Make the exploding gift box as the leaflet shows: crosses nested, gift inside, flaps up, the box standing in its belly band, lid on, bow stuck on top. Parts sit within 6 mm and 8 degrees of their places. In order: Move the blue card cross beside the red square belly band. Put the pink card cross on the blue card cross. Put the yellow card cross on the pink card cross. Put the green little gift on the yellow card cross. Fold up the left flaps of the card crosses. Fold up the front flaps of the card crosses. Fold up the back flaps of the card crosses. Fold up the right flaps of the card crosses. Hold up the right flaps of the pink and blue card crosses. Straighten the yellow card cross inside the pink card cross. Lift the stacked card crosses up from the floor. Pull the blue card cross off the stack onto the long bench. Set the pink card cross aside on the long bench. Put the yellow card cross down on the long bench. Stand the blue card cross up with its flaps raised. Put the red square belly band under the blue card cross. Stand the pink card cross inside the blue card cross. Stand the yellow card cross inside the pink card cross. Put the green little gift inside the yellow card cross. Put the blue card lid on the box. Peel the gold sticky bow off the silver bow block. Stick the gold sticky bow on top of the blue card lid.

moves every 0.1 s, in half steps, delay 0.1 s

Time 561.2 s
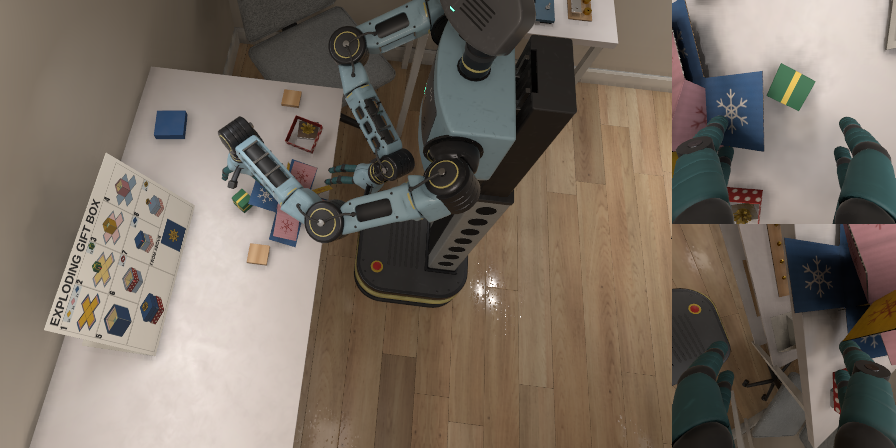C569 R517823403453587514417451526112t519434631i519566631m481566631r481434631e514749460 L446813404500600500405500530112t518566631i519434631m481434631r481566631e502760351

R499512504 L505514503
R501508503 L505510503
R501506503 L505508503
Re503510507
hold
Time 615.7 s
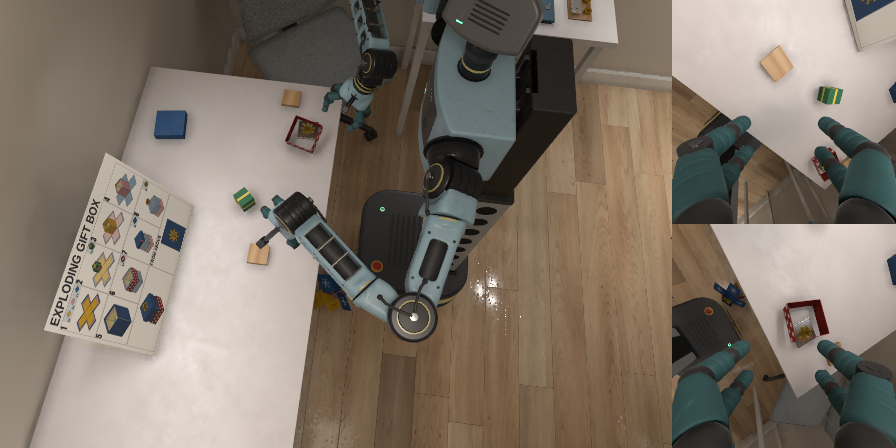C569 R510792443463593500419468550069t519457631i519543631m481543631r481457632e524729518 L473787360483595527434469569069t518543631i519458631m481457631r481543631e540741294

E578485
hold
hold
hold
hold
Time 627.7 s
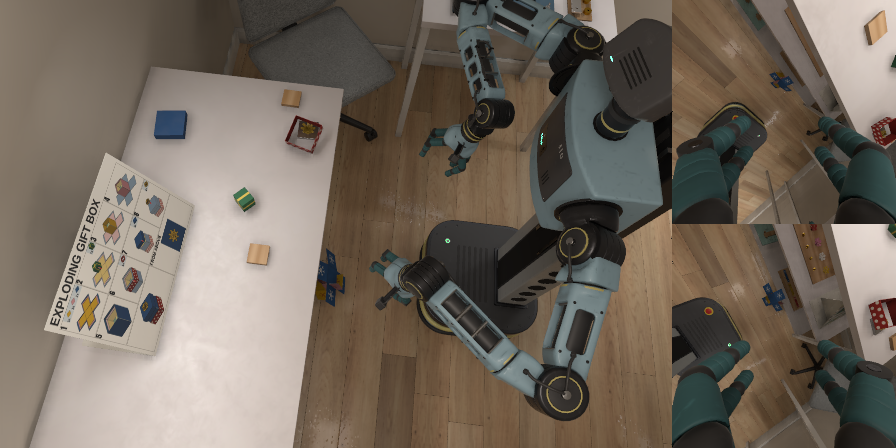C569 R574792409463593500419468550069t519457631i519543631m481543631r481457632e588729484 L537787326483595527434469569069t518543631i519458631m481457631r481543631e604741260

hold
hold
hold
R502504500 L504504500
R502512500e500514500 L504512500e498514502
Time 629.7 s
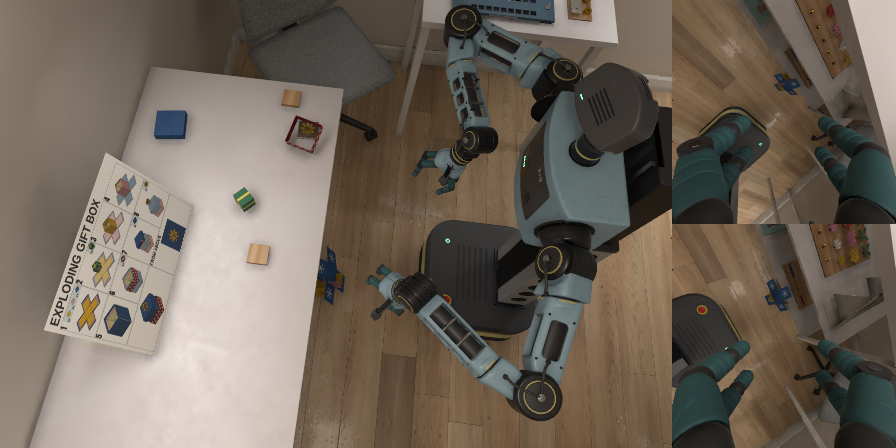C569 R574822409463593500419468550069t519457631i519543631m481543631r481457632e587756484 L537816326483595527434469569069t518543631i519458631m481457631r481543631e604767260

R504556502e500558500 L502554502e498560502
R504556502e500556500 L502554502e498558502
R502554500e500554500 L502552502e498556502
R502552500e500552500 L502552500e500554500
R502552500e500552500 L502550500e500554500
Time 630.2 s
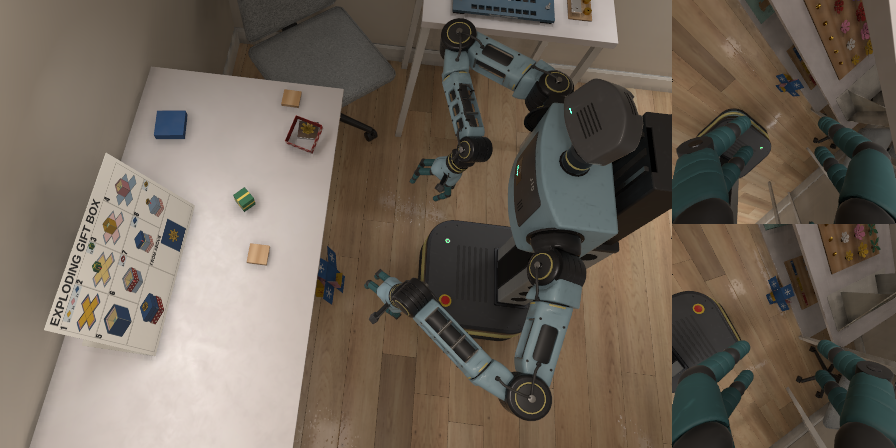C569 R574833409463593500419468550069t519457631i519543631m481543631r481457632e588768484 L537828326483595527434469569069t518543631i519458631m481457631r481543631e604779260

R502552502e500552500 L502550500e500554500
R502552502e500552500 L502550500e498554500
R502554502e500556500 L502554502e498558500
R502558500e500560500 L502558500e498560502
R502558500e500560500 L502558500e500560502
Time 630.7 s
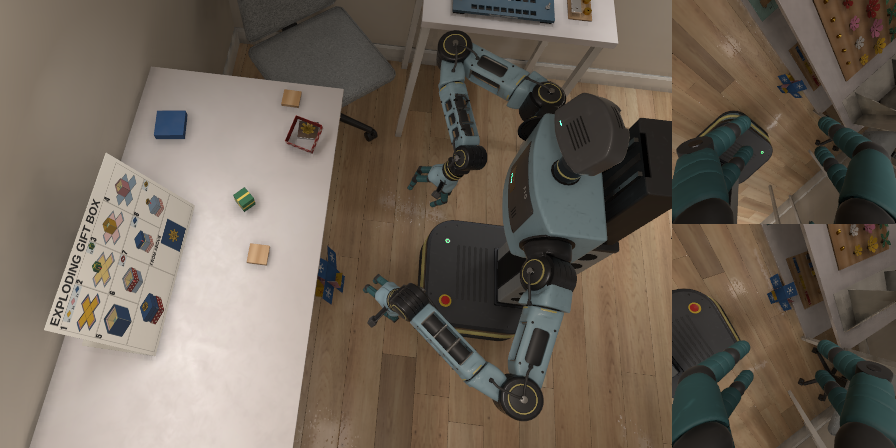C569 R574844409463593500419468550069t519457631i519543631m481543631r481457632e588779484 L537839326483595527434469569069t518543631i519458631m481457631r481543631e604790260

R502552500e500552500 L502552500e500554500
R502552502e500552500 L502552502e500554500
R502550502e500552500 L502550502e498554500
R502554502e500556500 L502554502e498558500
R502556500e500558500 L502554500e500560500
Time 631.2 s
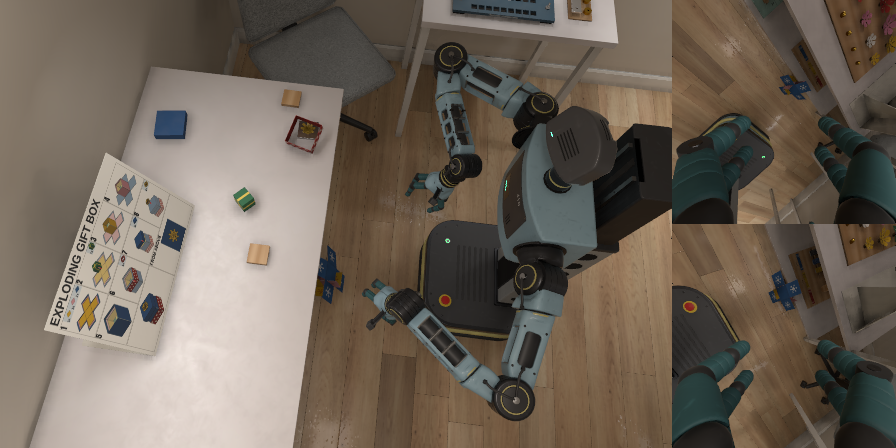C569 R574855409463593500419468550069t519457631i519543631m481543631r481457632e588790484 L537850326483595527434469569069t518543631i519458631m481457631r481543631e604801260

R502554500e500556500 L502554500e500560500
R502558500e500558500 L502556500e500560500
R502556500e500558500 L502556500e500560500
R502560500e500560500 L502558500e500560500
R500556502e500558500 L502554500e500560500
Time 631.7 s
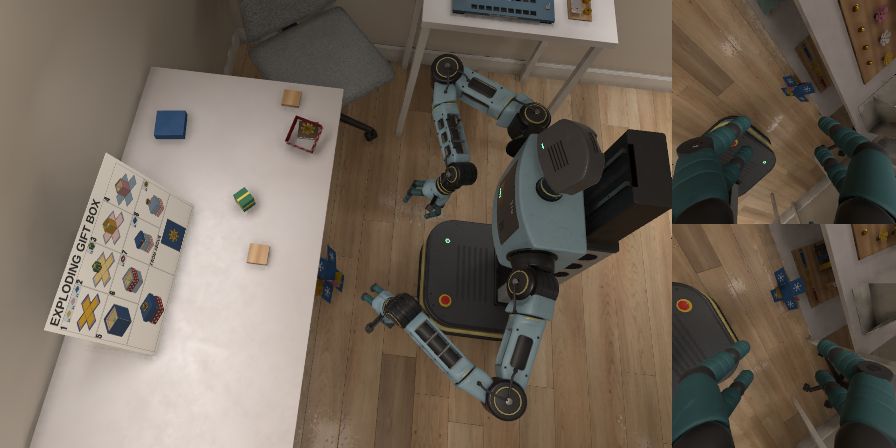C569 R574867409463593500419468550069t519457631i519543631m481543631r481457632e587802484 L537862326483595527434469569069t518543631i519458631m481457631r481543631e604813260

R500558502e500558500 L502556502e498560502
R502556502e500556500 L502556502e498558502
R502554500e500556500 L502554502e498556502
R502550500e500552500 L502550500e500554500
R502552500e500554500 L502552500e500556500
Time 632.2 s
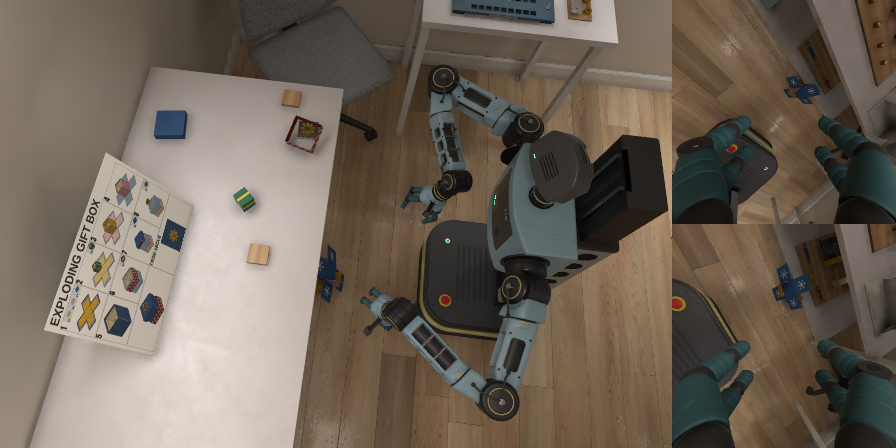C569 R574879409463593500419468550069t519457631i519543631m481543631r481457632e588813484 L537873326483595527434469569069t518543631i519458631m481457631r481543631e604825260

R502552500e500554500 L502552500e500556500
R502550500e500554500 L502550500e498556500
R502544500e502550502 L502544500e498556500
R500538502e502542502 L502536500e498550502
R500528502e502532502 L502528500e498538502
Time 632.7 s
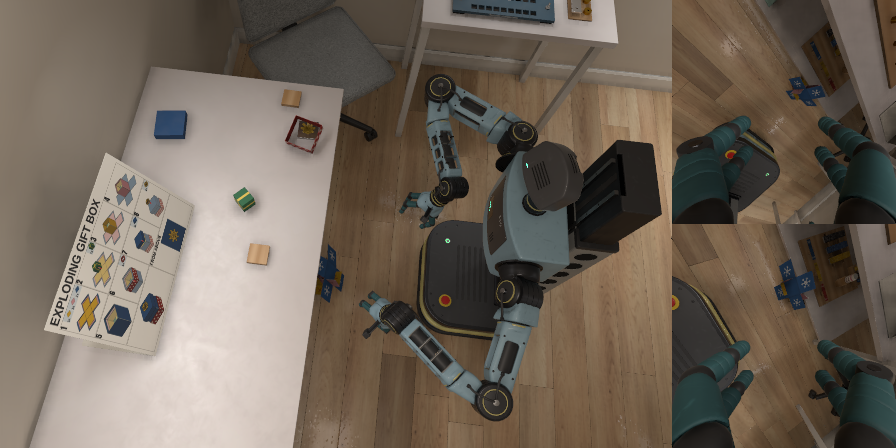C569 R574889409464593500419468550069t519457631i519543631m481543631r481457632e587824484 L537883326483595527434469569069t518543631i519458631m481457631r481543631e604836260

R500520502 L502518502
hold
hold
R502502500 L500502500
hold
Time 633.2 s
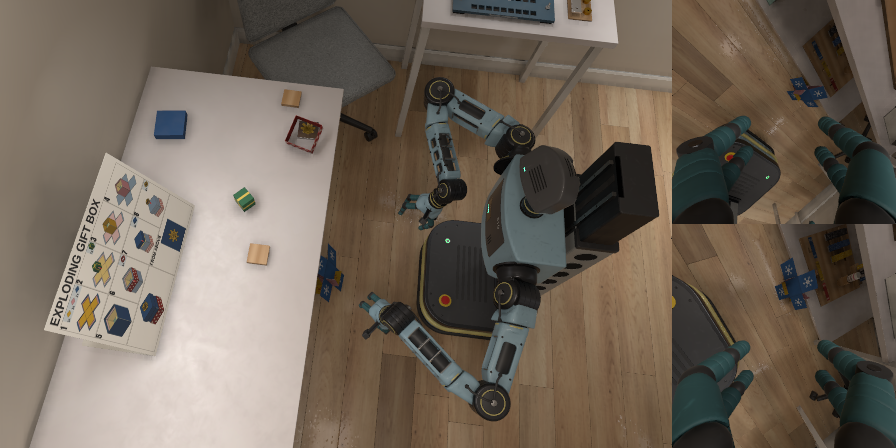C569 R574892409463593500419468550069t519457631i519543631m481543631r481457632e588828484 L537886326483595527434469569069t518543631i519458631m481457631r481543631e604840260

hold
hold
hold
hold
hold
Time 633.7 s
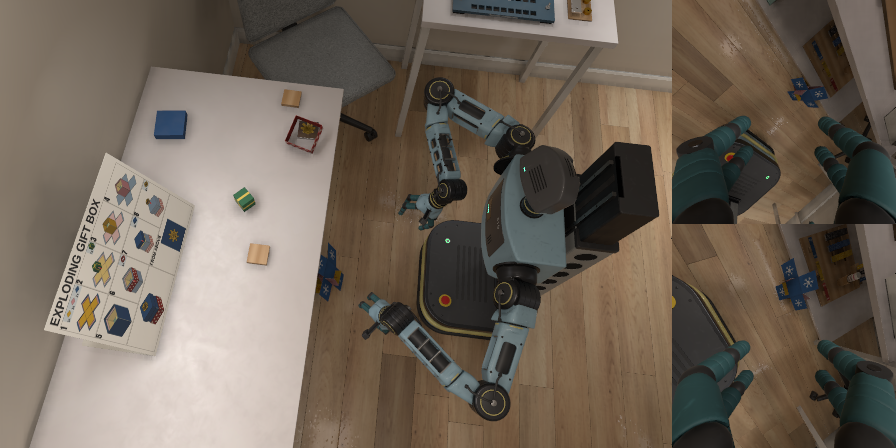C569 R574892409463593500419468550069t519457631i519543631m481543631r481457632e588828484 L537887326483595527434469569069t518543631i519458631m481457631r481543631e604840260

R502508500e500510500 L502506500e500512500
R502520500e500522500 L502518500e500524500
R502534500e500538500 L502534500e498538500
R500548500e500550500 L502548502e498550500
R500562500e500560500 L502562502e500560500
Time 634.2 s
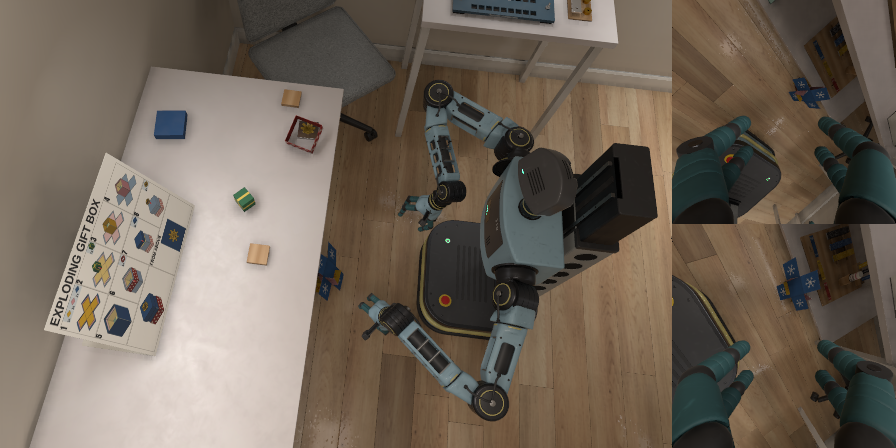C569 R574896409463593500419468550069t519457631i519543631m481543631r481457632e588831484 L537890326483595527434469569069t518543631i519458631m481457631r481543631e604843260

R500568502e500564500 L502568500e500562500
R502568502e500564500 L502566500e500562500
R502566502e500564500 L502564500e500562500
R502560500e500562500 L502560500e500562502
R502554500e500556500 L500554500e500556502
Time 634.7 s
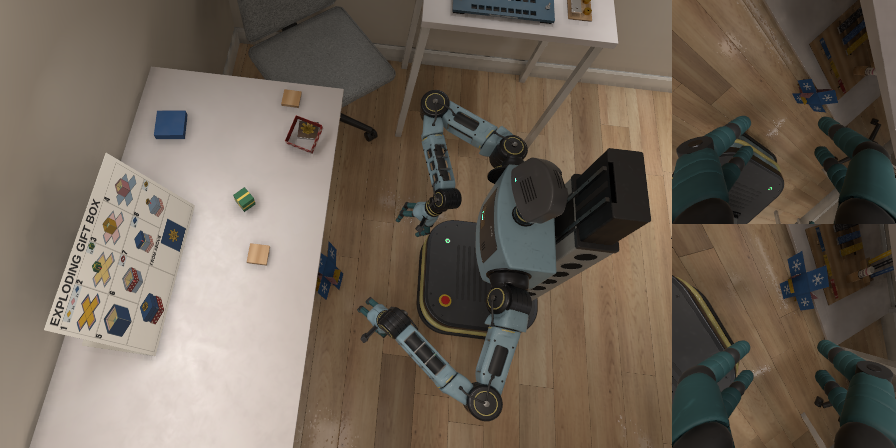C569 R574909409463593500419468550069t519457631i519543631m481543631r481457632e588844484 L537904326483595527434469569069t518543631i519458631m481457631r481543631e604855260

R502546500e500546500 L500546500e498548502
R502544500e500544500 L502542502e498546500
R500548500e500548500 L502548500e498552500
R500556500e500556500 L502554500e500558500
R500556500e500558500 L502556500e500558500
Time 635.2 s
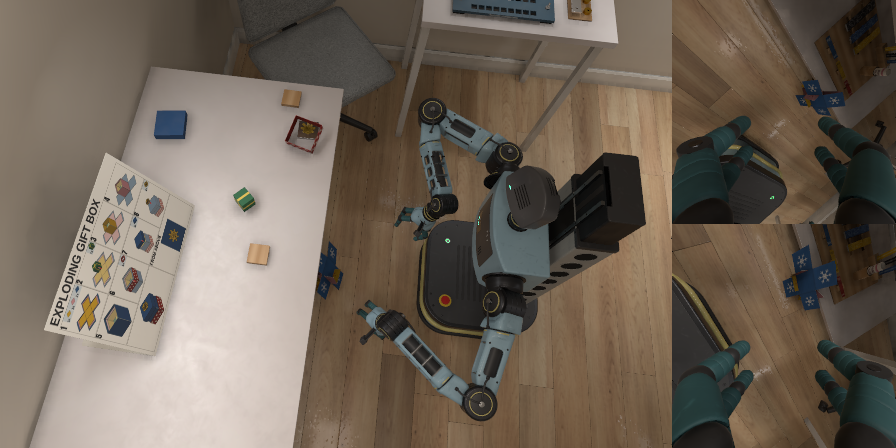C569 R574920409463593500419468550069t519457631i519543631m481543631r481457632e588854484 L537914326483595527434469569069t518543631i519458631m481457631r481543631e604866260

R502556502e500558500 L502556500e498558500
R502552502e502556502 L502552502e498558500
R502546502e502552502 L500544500e498558502
R500534500e500540500 L500532500e498546502
hold
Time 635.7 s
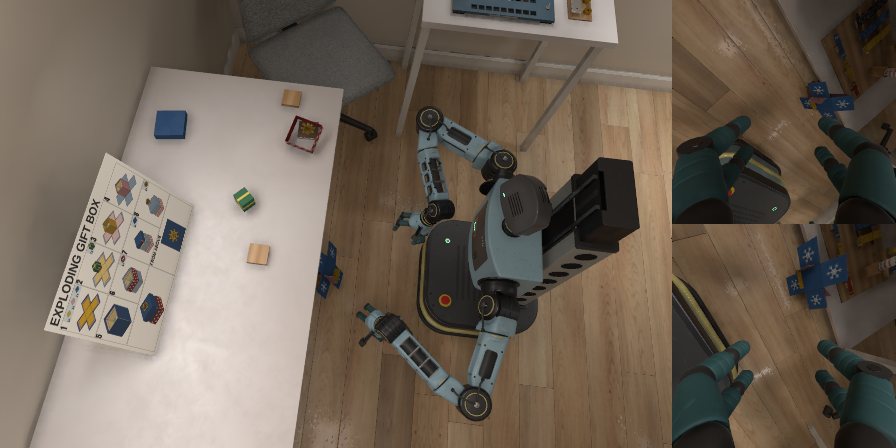C569 R574931409464593500419468550069t519457631i519543631m481543631r481457632e588866484 L537925326483595527434469569069t518543631i519458631m481457631r481543631e604877260

hold
hold
hold
R502500500
hold
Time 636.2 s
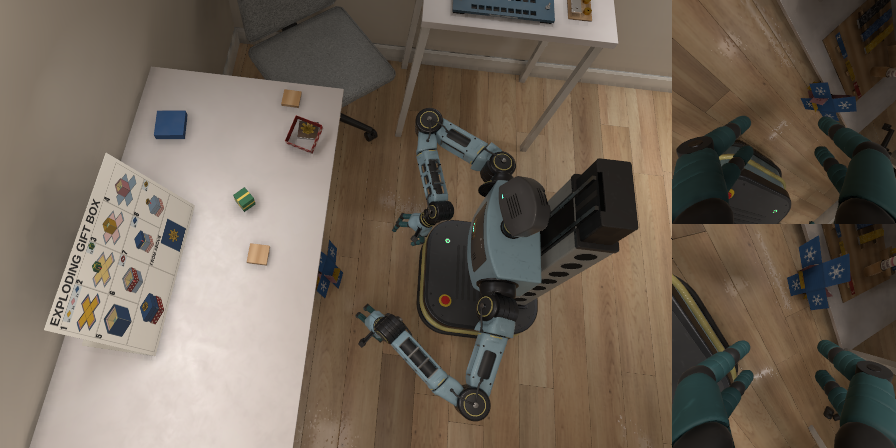C569 R574932409463593500419468550069t519457631i519543631m481543631r481457632e588869484 L537927326483595527434469569069t518543631i519458631m481457631r481543631e604881260

hold
hold
hold
hold
hold
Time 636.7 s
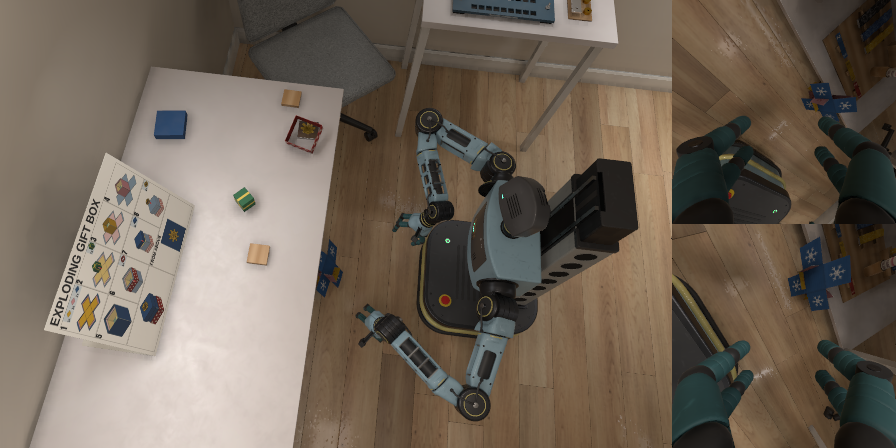C569 R574932409463593500419468550069t519457631i519543631m481543631r481457632e588869484 L537927326483595527434469569069t518543631i519458631m481457631r481543631e604881260

hold
hold
hold
hold
hold
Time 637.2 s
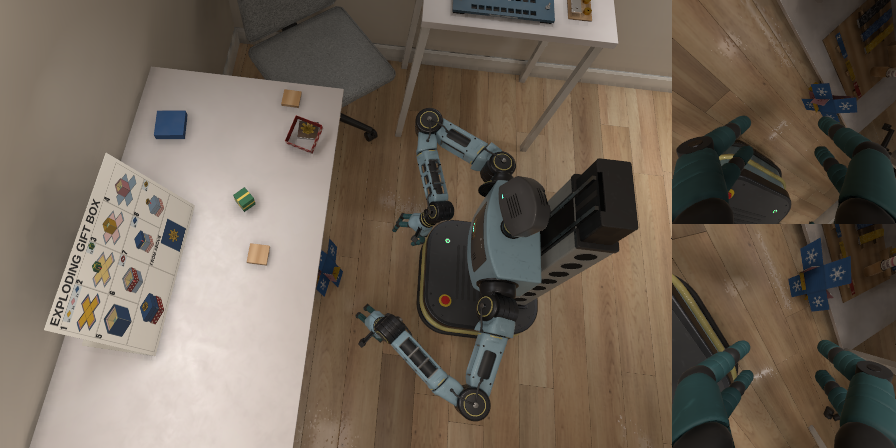C569 R574932409463593500419468550069t519457631i519543631m481543631r481457632e588869484 L537927326483595527434469569069t518543631i519458631m481457631r481543631e604881260

hold
hold
hold
hold
hold
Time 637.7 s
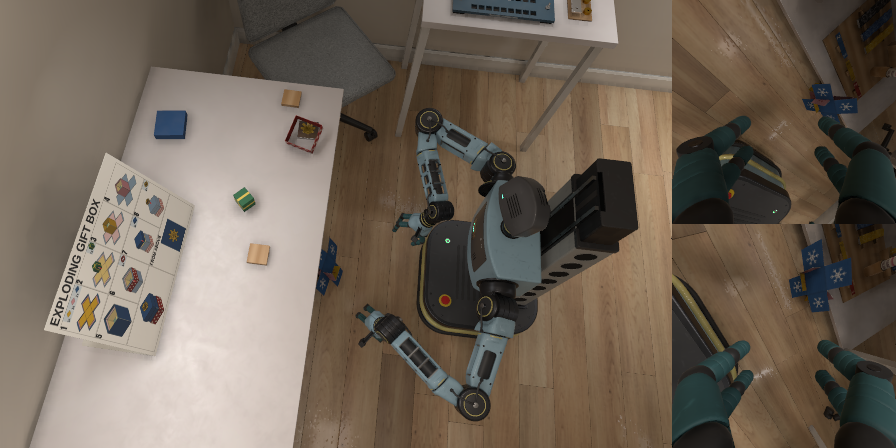C569 R574932409463593500419468550069t519457631i519543631m481543631r481457632e588869484 L537927326483595527434469569069t518543631i519458631m481457631r481543631e604881260

hold
hold
hold
hold
hold
